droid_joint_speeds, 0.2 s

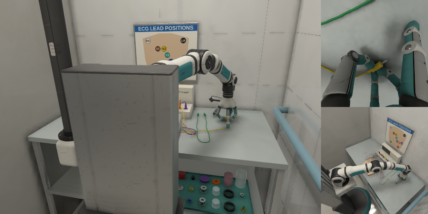R joints 24 76 42 0 62 43, 725 -300 7, 0 0 -100, 38 -92 0, 9, tips 0 -13 131, 103 -33 138, 7 10 131, -7 11 131, -104 -34 137. Torso joints 753. Base. Camera -580 -214 570, 91 23 -35, 23 -97 -3

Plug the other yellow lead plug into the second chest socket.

[0.01, -0.39, 0.24, 0.00, 0.15, -0.01, 1.00, 0.000, 0.000, 0.000, -0.006, -0.002, 0.000, 0.000, 0.000, 0.000, 0.000, 0.000, 0.000, 0.021, 0.008, 0.010, 0.001, 0.000, 0.000, 0.00]
